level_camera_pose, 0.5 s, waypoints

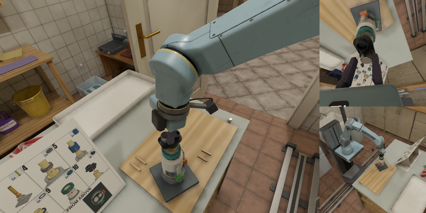R -6 337 249, -13 99 -6, 46 0 -89, 37. Camera 603, -6 68 73, 100 9 0
R499584312487599494546500411037

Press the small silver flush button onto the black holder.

R503577316487599494548501412037
